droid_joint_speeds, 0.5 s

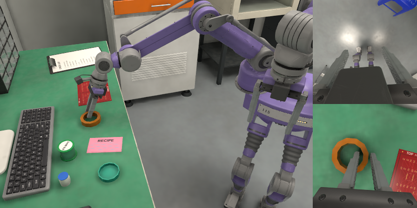R joints 49 51 111 13 61 164, 467 -734 18, 34 -24 -91, -58 -81 0, 26. L joints -25 25 74 -3 83 25, 496 -58 279, 0 0 -100, 0 -100 0, 80. Torso joints 280. Camera 1049 -64 715, -68 -39 -62, -49 87 -1

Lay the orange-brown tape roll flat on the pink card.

[0.00, -0.03, -0.02, 0.01, 0.00, -0.02, 1.00, 0.00, 0.00, 0.00, 0.00, 0.00, 0.00, 0.00, 0.000]
